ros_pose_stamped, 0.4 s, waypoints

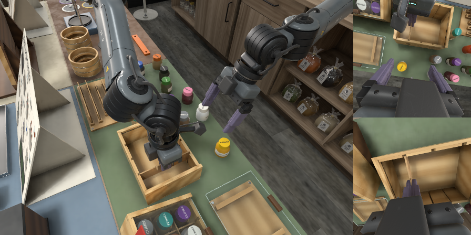R 442 -51 865, 0 -1 -100, -69 -72 1, 2. L 303 52 959, 30 -30 -91, -71 -71 0, 94. Base. Camera 711 61 1415, -61 -19 -77, -31 95 1
right_pose: {position: {x: 0.4417, y: -0.0512, z: 0.8649}, orientation: {x: 0.928, y: -0.373, z: 0.000, w: 0.003}}
right_gripper: {position: 0.0022}
left_pose: {position: {x: 0.3031, y: 0.0524, z: 0.9594}, orientation: {x: 0.902, y: -0.373, z: 0.199, w: 0.083}}
left_gripper: {position: 0.0940}
base: {forward: 0.0000, left: 0.0000, turn_left: 0.000}

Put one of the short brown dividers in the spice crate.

right_pose: {position: {x: 0.4420, y: -0.0507, z: 0.8550}, orientation: {x: 0.928, y: -0.373, z: 0.000, w: 0.003}}
right_gripper: {position: 0.0000}
left_pose: {position: {x: 0.3030, y: 0.0524, z: 0.9594}, orientation: {x: 0.902, y: -0.373, z: 0.199, w: 0.083}}
base: {forward: 0.0000, left: -0.0001, turn_left: 0.000}
